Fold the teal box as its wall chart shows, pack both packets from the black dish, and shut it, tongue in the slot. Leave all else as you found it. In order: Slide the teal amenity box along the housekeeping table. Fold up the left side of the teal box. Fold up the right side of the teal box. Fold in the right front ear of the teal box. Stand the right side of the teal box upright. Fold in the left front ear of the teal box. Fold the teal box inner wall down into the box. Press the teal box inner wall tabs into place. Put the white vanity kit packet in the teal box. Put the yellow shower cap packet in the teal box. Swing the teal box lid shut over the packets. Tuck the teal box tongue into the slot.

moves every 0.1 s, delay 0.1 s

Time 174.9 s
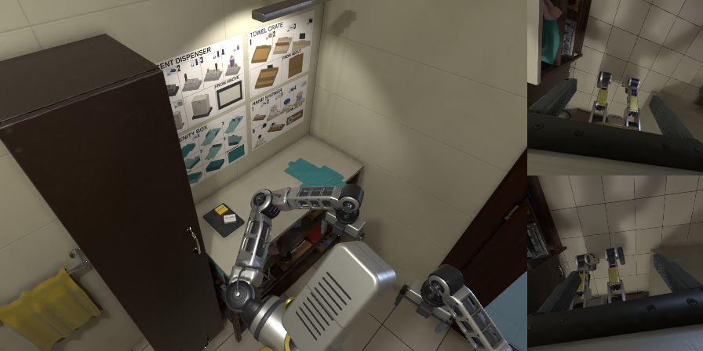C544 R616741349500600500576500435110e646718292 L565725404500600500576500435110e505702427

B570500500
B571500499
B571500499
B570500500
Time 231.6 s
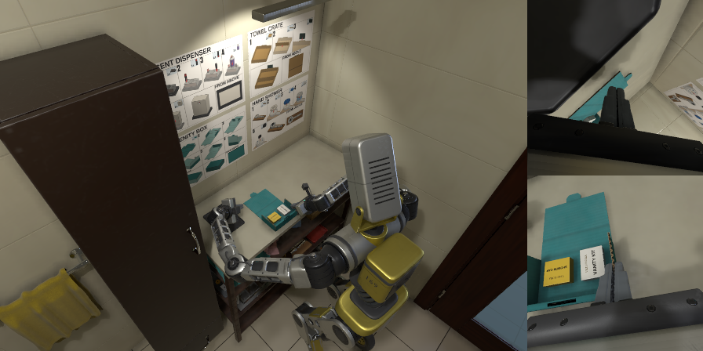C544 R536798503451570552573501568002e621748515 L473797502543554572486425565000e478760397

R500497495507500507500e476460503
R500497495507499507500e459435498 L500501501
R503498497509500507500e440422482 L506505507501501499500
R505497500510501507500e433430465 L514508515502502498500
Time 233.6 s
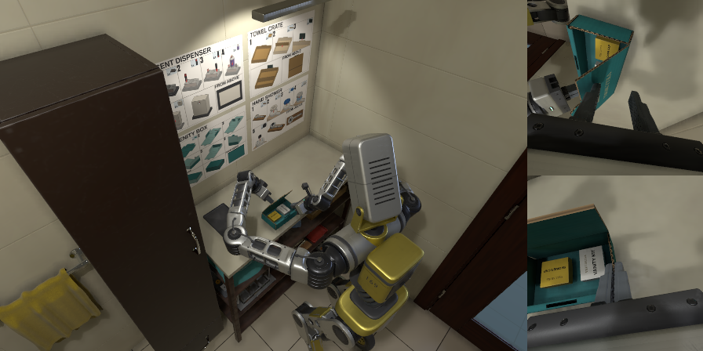C544 R535798504451570552574502568002e604712511 L507777496542588521435514574058e477734413

L521520502480504503540
L517523498482504503512
L514523494487503502500
L513521491492502501500
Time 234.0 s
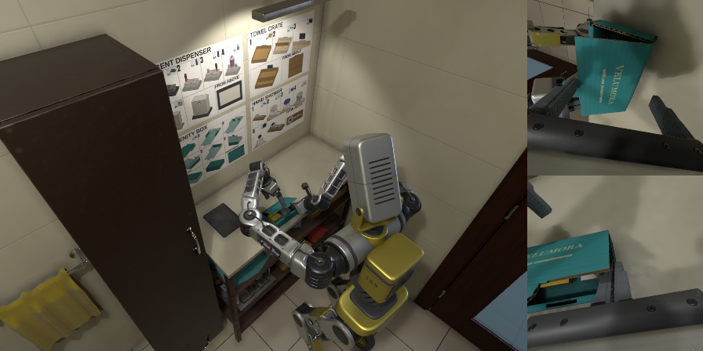C544 R535798504451571552574502567002e603712510 L516784496538592490438534571110e490733430

L508514493495501500500
hold
L501502500
hold
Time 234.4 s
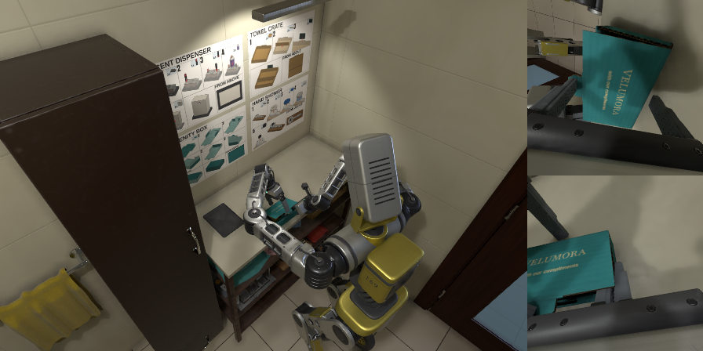C544 R535798504451570552574501568002e603712510 L519789493537591481439539569110e492735432

hold
L500504497502499502500
L500507495504498503500
L500509495505498504500
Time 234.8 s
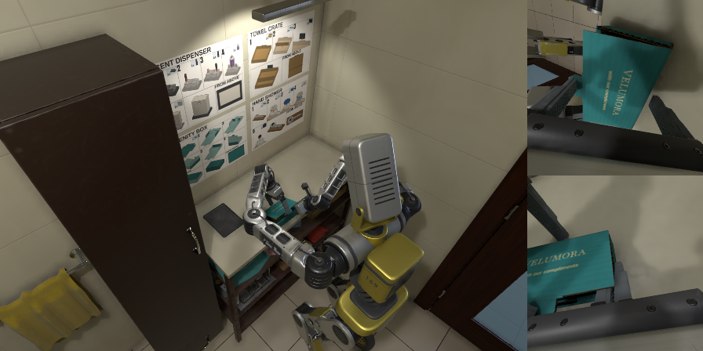C544 R535798504451570552573501568002e603712510 L519790493536591482439538569109e491736431

L500508498505499504500
L499505500503500503500
L499503500501500501497
L498501501
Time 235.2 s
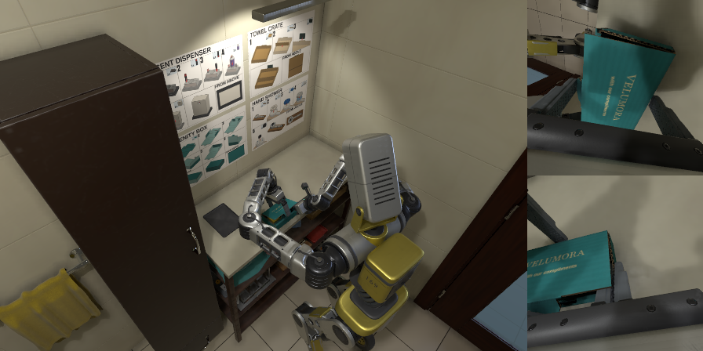C544 R535798504451571551573501568002e603712510 L519792491532594488436531570110e488736427

L498500501500500500497
hold
hold
L499500500500500500497
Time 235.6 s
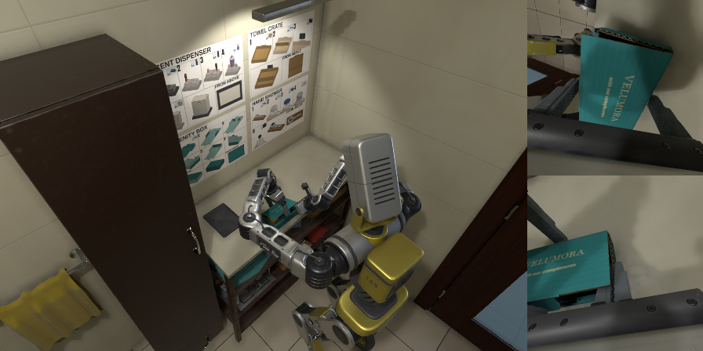C544 R535798504451571551573501568002e603712510 L519793492532594489436530570105e488736427

hold
L500500500500500500497
hold
L500500500500500500497
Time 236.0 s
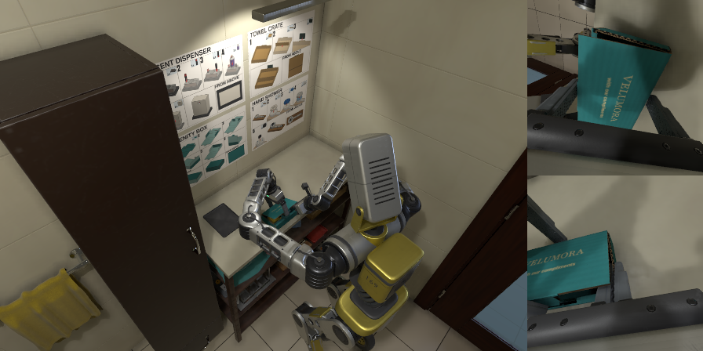C544 R535798504451570551573501568002e603712510 L518793492532594489436530570101e487736427

hold
hold
hold
R501505501500501500507 L498500501
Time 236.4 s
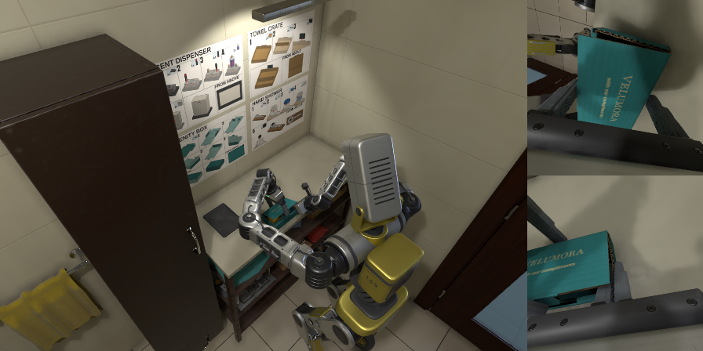C544 R535798504451570551573501568002e603712510 L518793492532594489436530570100e487736427

L497500503
L495501505
R502504500500501499514 L495501506
R505497496 L496501504500500500497
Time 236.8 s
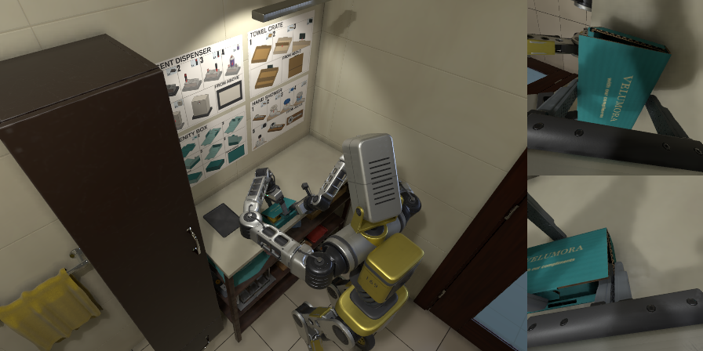C544 R535798504451571551574501568015e603712510 L517792493532594489436530570098e488736428

R508486491
R515474483500500501500
R519469476499499501497 L501501500500500501497
R515486470497494503500 L501501500501500502500
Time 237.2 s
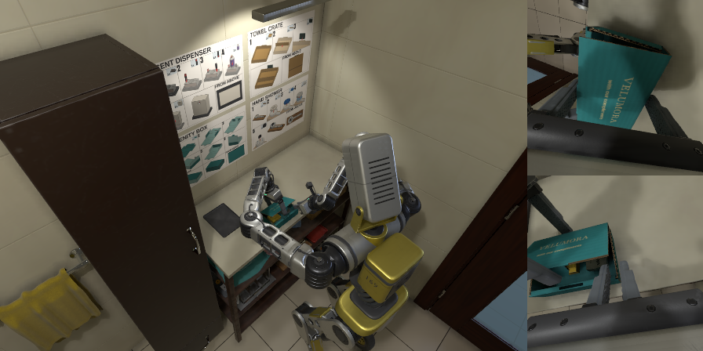C544 R541791498451571551574502568016e606707510 L516793494532594489436531570097e489736429

R505508467495490506497 L501502500503500502500
R494523471496492505500 L500502500502500502500
R486528479498497502497 L501501499501500501500
R480522494 L502501497501500501500
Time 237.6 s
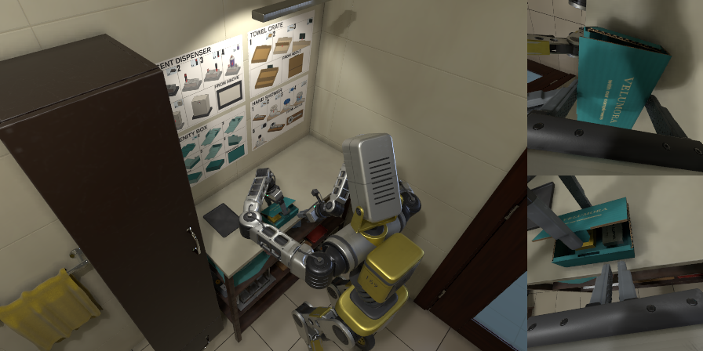C544 R541795485442570542566510575005e605711511 L517793494529595491435527571096e488736428

R479512506500500500497 L504501496502500502500
R487505507 L505502495504500503500
L505502495505500504500
L504503496505500505500
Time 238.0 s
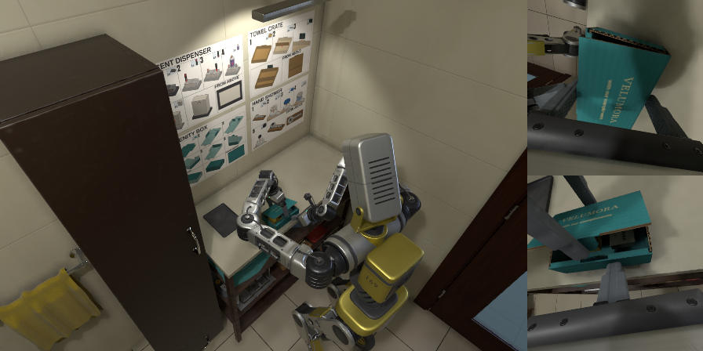C544 R534800486442570541566510575000e599717509 L518794492526597496434521572097e486735425

L502503498505500505500
L501503499504500504500
L501502500504501503500
L501501500
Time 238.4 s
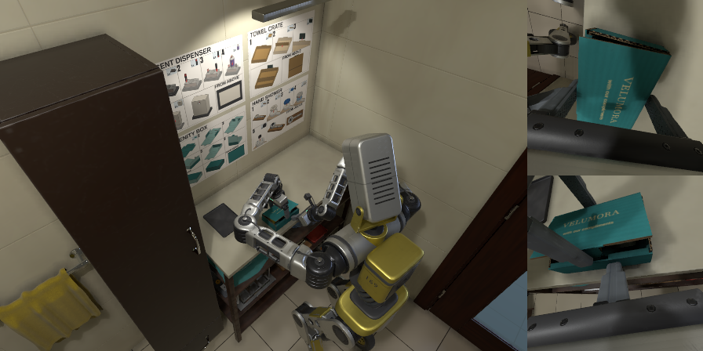C544 R535800486442570541566510575000e599717510 L519795491518598503432510573097e483734422

hold
hold
R498500502 L501501499500500500500
R497500503 L501501499501500501500
R497500503 L501501499501500501500
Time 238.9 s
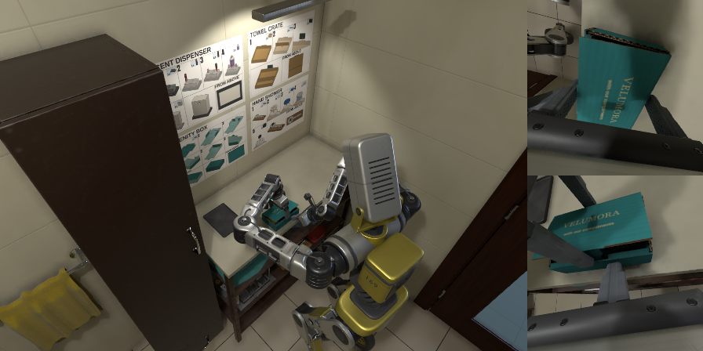C544 R534800486442570541566510575000e599717510 L519795491517598505432508573096e483734422

L501502500502501501500
L501504500501501501500
L501504499
R498499502
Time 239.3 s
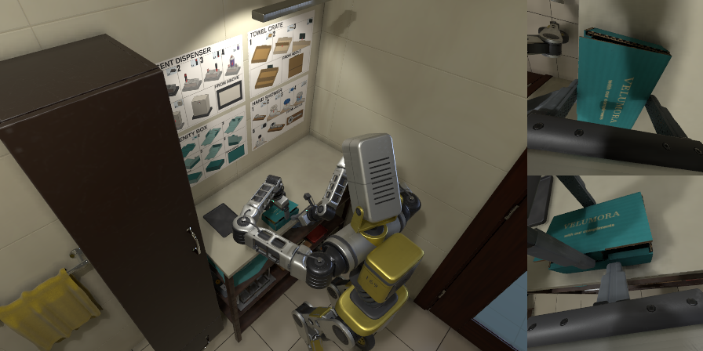C544 R534800486442570541566510575000e599717509 L519795491515599508432504573096e482734421

hold
hold
R506492500e504492500
R514482500e511483501
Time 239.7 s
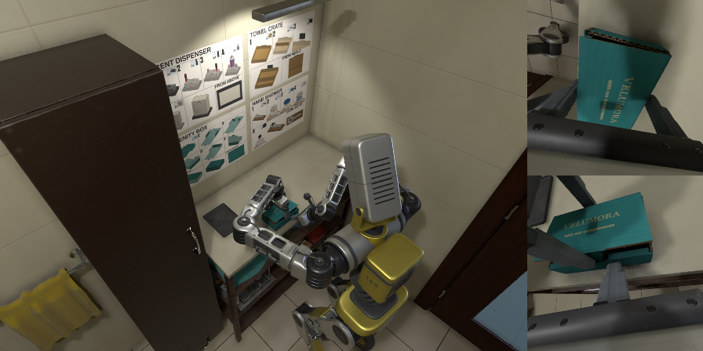C544 R534799486442570541566510575000e599717509 L519795491515599507432505573096e483734421

R517472505 L501504499
R513465513 L501504499
R500473523
R487487528e518493504
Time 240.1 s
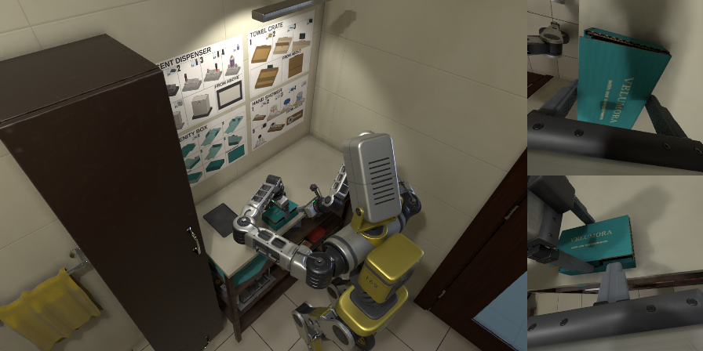C544 R540787490442570542566510575000e608706511 L519795491515599507432505573096e483734421

R487502521e509511507
R493512510e501517506
R497513504
R499511501
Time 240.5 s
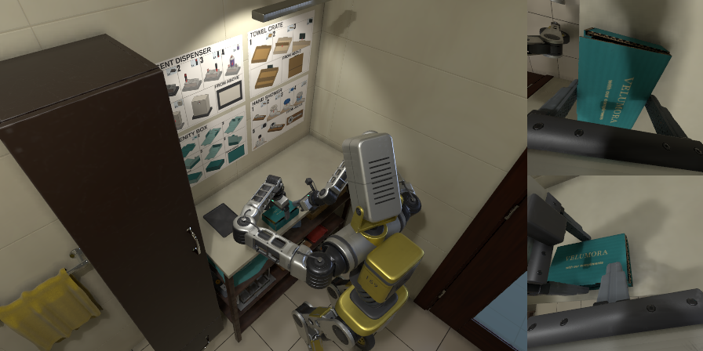C544 R536788498442570542566510575000e613708513 L519795491515599507432505573097e483734421

hold
R503508499
hold
hold
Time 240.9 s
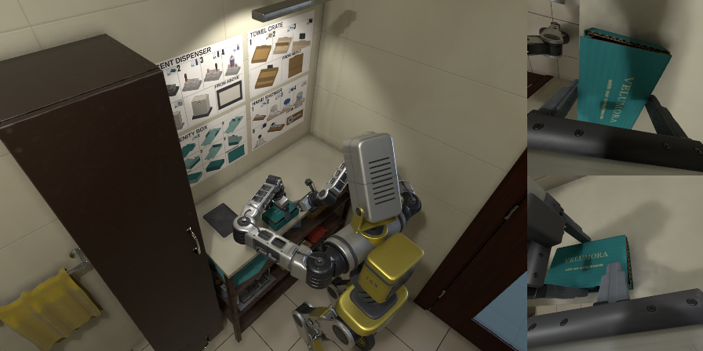C544 R535788498441569542565510575000e613709513 L519796491515599507432505573097e483734421

R503506499 L500501500
R503505499 L500500500
hold
R502505499 L499500501
R501505500 L498500502
L497500502
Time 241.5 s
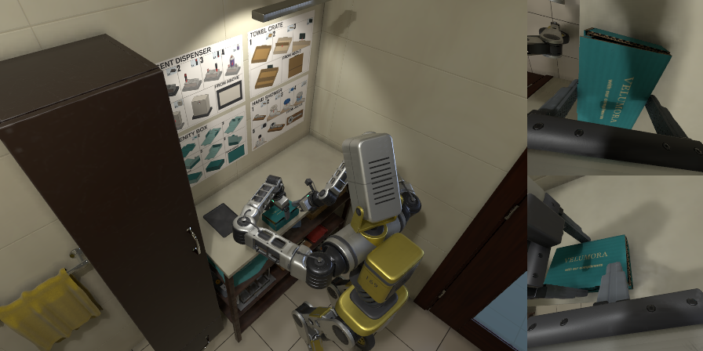C544 R535788498441569542566510575000e613709513 L519796491515599507432505573097e483734421

R501506500
R501508500 L498501502
hold
R502508499
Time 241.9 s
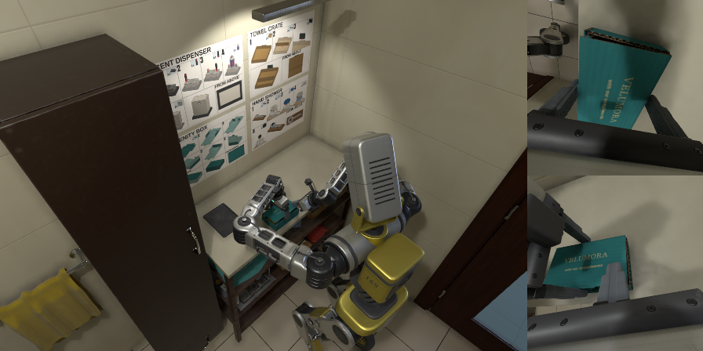C544 R535788498441569542566510575000e613710513 L519796491515599507433505574097e483734421

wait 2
L498503501503499503500
L498504501506499506500
L498505501505500505500
hold
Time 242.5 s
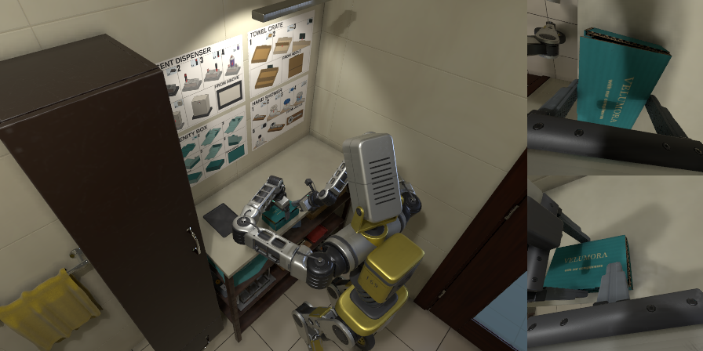C544 R535788498441569542565510575000e613710513 L519795491512599511432500574097e482734421

R501505500 L498506502500500500500
R501501499 L498505502499500499500
R501499499 L497505502499500499500
R501498499 L496504503
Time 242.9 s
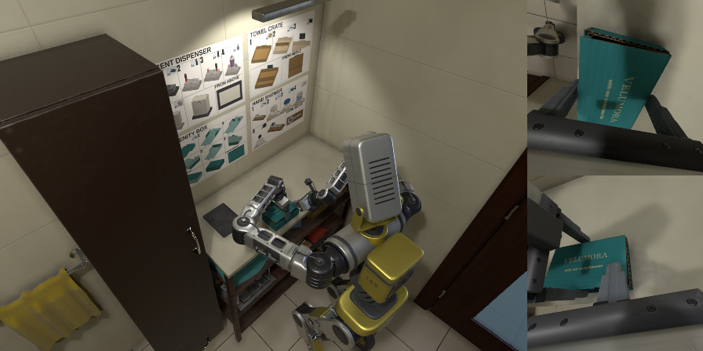C544 R535788498442569542566510575000e613709513 L519795491513599509433502574096e482734421

L496503504
L496503504500499501500
R499502501 L497502503499499500500
R500504500 L498502502499500499500
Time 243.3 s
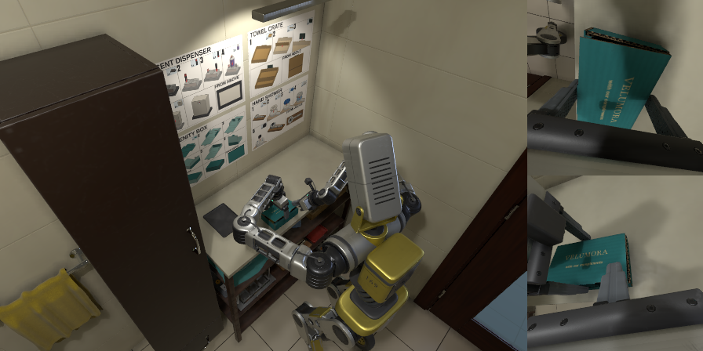C544 R535788498442570542566510575000e613708513 L518795492514599508433503574096e483734422

R500508500 L499501501499500499500
R501510500 L499501500498499499500
R502509500
hold
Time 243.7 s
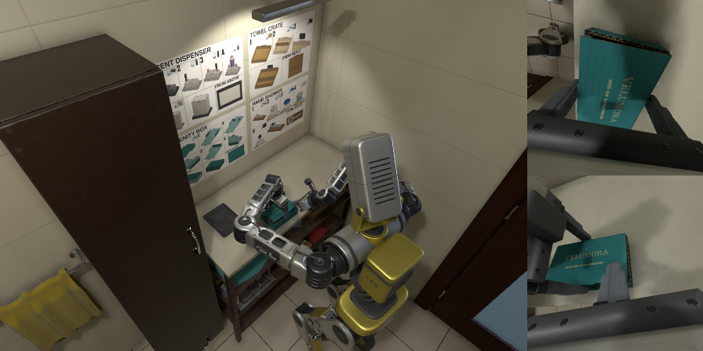C544 R535788498441569542566510575000e613709513 L518796492515599507433505574097e483734422

R502509499
hold
L499501500499500499496
L499501500499500499509
hold
R503510499
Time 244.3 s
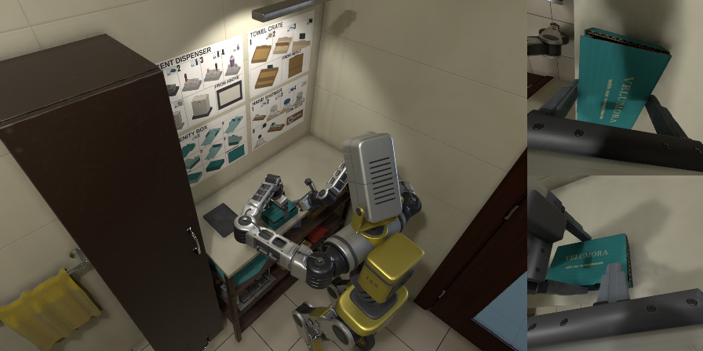C544 R535788499441568543565510575000e613710513 L518796492515599507433505574097e483734422

R503511499
R503512499
R503513499
hold
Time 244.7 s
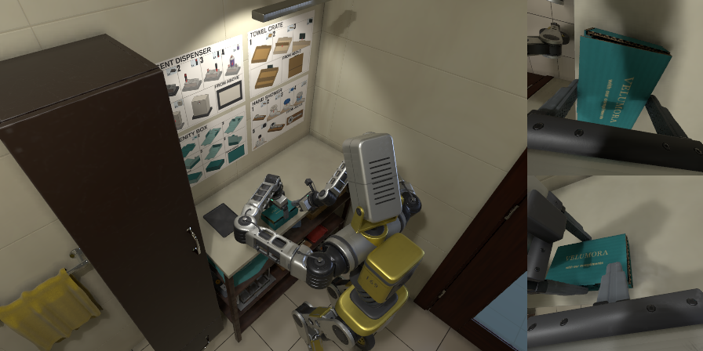C544 R535788499440568543565510575000e613710513 L518796492515599507433505574097e483734422

hold
R503508499 L500501499497500497507
R503504499 L501501498494500495500
R503500499 L502500498494499495507
R503497499 L502499498495499495500
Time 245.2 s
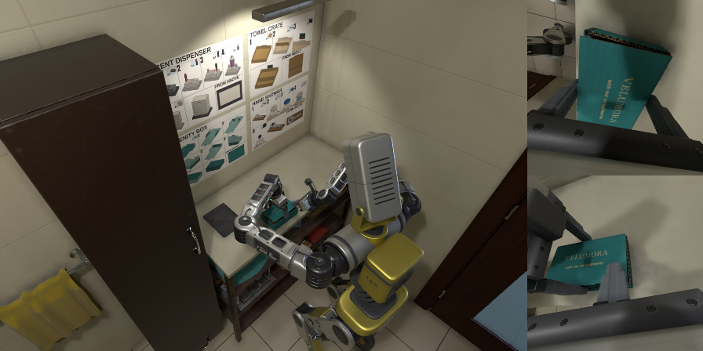C544 R535788499441569542565510575000e613710513 L518796492517598504433509574098e484735423

R502498499 L502500498496500497500
R501501499
R500506499 L501502500499500499500
R500509499 L501502500500500500500
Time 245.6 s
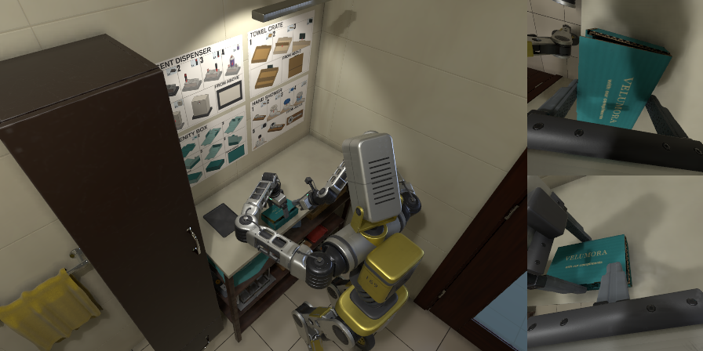C544 R535787498442570542566510575000e614708513 L518795492521598500433514573098e484735424

R501509499 L500501501501500500500
L500499501502500501500
L499498501503500502500
L499497502503500502500
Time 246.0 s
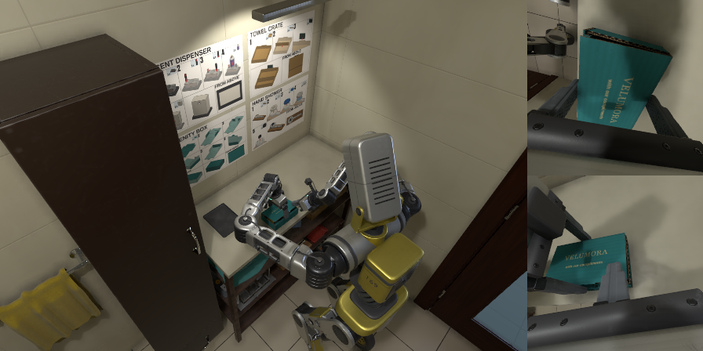C544 R535788498441569542566510575000e613710513 L518795492517598504433509573097e484735423

L498497502503500502500
L498497502504500503500
L498498502504499504500
R501504500 L498499503504499503500
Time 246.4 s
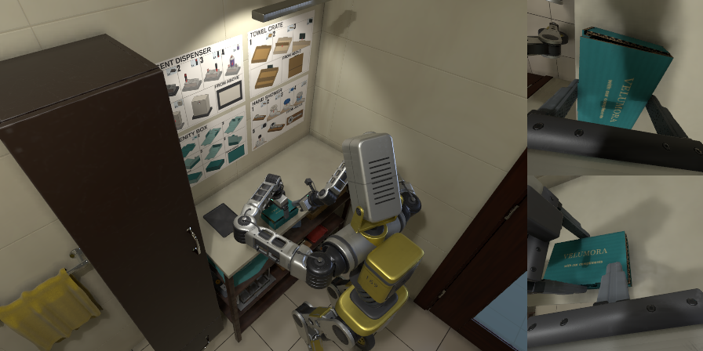C544 R535788498441569542566510575000e613710513 L518795493514599508433503574097e483734422

R501506500 L497500503
R501508500 L497501502501499501500
R501509500 L498501501500499500500
R501509500 L500500500499499499500
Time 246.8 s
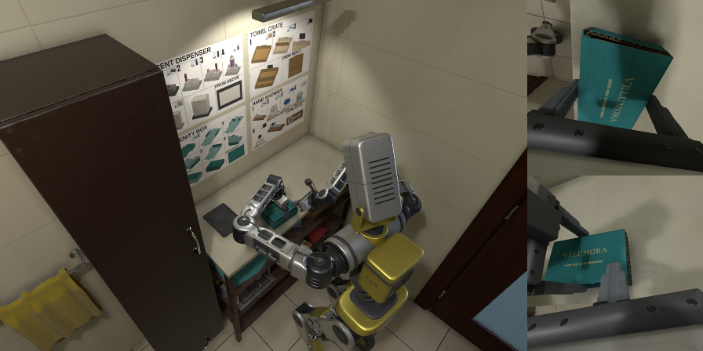C544 R535789498441569542565510575000e613710513 L518795493512599511433500574098e483733421

hold
hold
hold
hold
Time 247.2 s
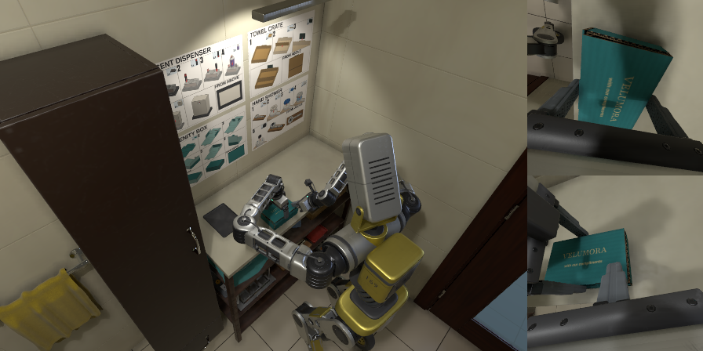C544 R535790498441569542565510575000e613711514 L518795493512599510432501574098e483734421

hold
hold
L499499501
hold
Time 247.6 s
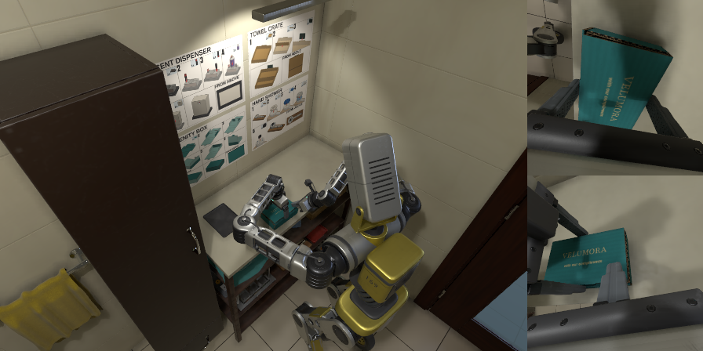C544 R535790498441569542566510575000e613711514 L518795493512599510433501574098e483734421

hold
R501508500499501499500 L499500500500499500514
R501511499 L499499500
R501513499 L499494501
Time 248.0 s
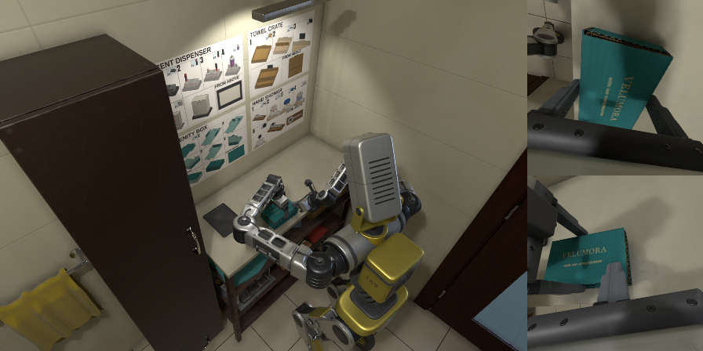C544 R535790498441569542566510575000e613711514 L518795493512599510433501574099e483734421

R500509501 L500488500
L497478496e496485496
R500506501 L493469492
R501498501e500493498 L489468487500502500500
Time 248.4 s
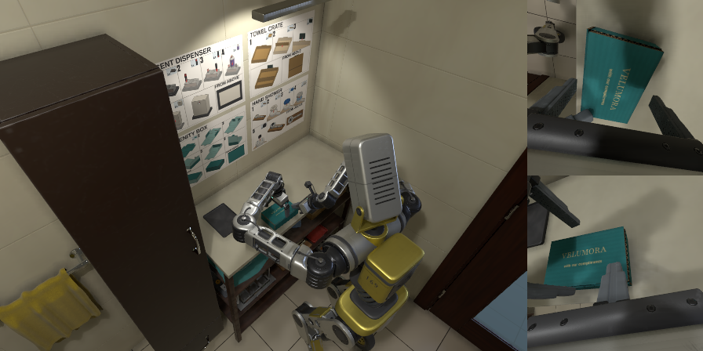C544 R535792498441569543566510574000e612713514 L517789492512599510432501574110e482730421

R503488501499501499517 L487471482501505499500
R513479501 L485473479503509499500
R524475501500500500533e531485503 L483474478505513499500
R528474502e537486502 L483476477505514499500
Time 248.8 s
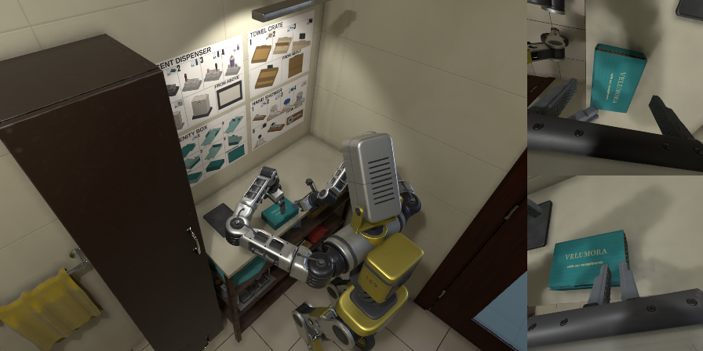C544 R538788498442570542567510574017e615708513 L511775485514598512438499579110e477724412

R528474502500500500517e540490501 L483478476505514499500
R527474501e541490499 L483478476505513499500
R525475501e539493497 L485479478504512500500
R515485501e525498498 L491487487502507500500
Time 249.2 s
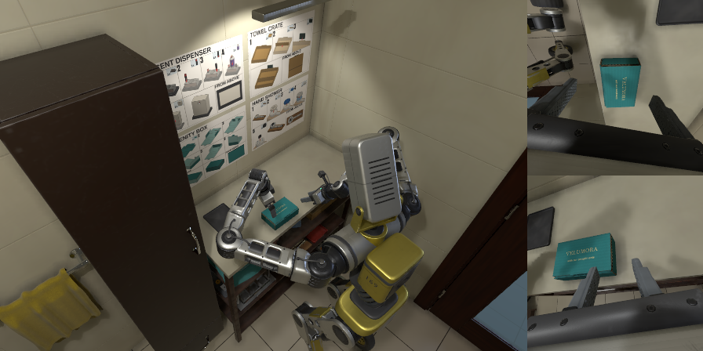C544 R550776499442570542567510574050e633703514 L504765474518597517456493589110e471722397

R505496501 L497497496
hold
L500501500
hold
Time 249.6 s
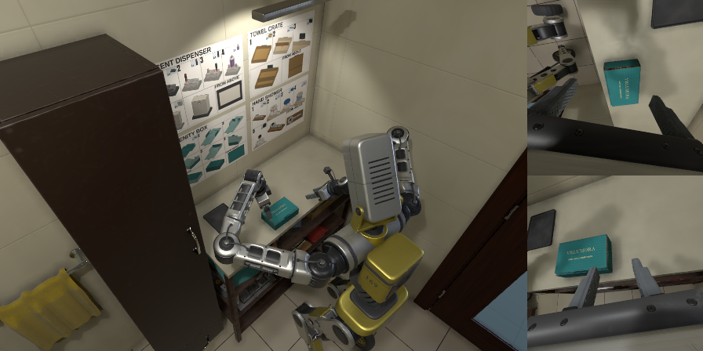C544 R554772499442570542567510574050e640703513 L501762471519597518462491592110e470721393

hold
hold
L500501500
hold
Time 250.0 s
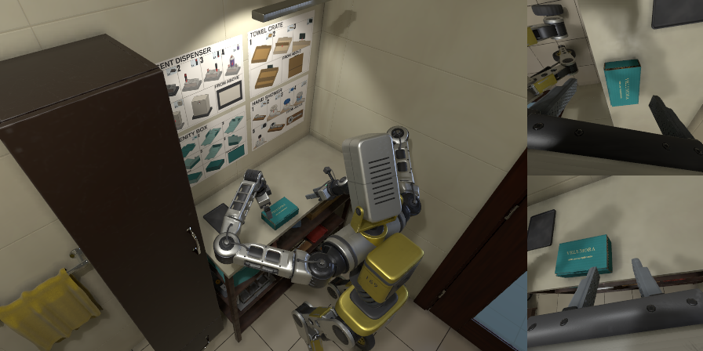C544 R554772499442570542567510574050e639703513 L501762471519597517462491592110e470721393

hold
hold
hold
hold
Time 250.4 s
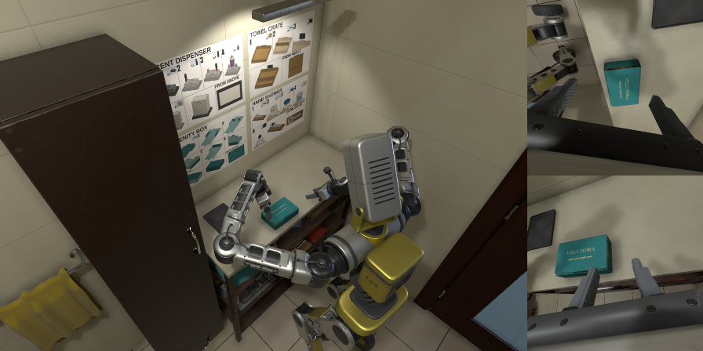C544 R554772499442570542567510574050e639703513 L501762471519597517461491592110e470721393

done
